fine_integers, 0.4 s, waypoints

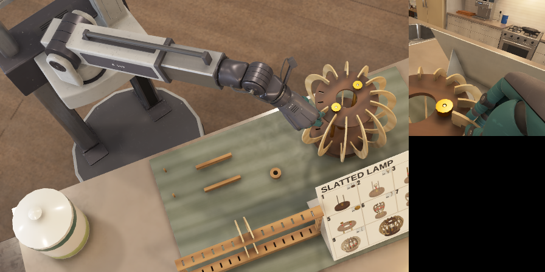R 685 438 1171, 4 48 -88, 100 -2 4, 0, tips 15 40 121, 24 56 121, 7 55 122, -8 28 65, -17 31 57. Base. Camera 1195 -48 2714, -39 12 -91, 57 81 -14
68475,43800,117134,-19606,-19519,-5477,0,1522,4048,12142,2365,5558,12138,656,5490,12235,-777,2825,6473,-1661,3088,5655,0,0,0

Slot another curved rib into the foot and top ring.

68571,43733,116720,-19608,-19519,-5474,0,1545,4983,11794,2309,5260,12037,577,4891,11950,-792,2837,6316,-1560,3097,5794,-3,-6,0
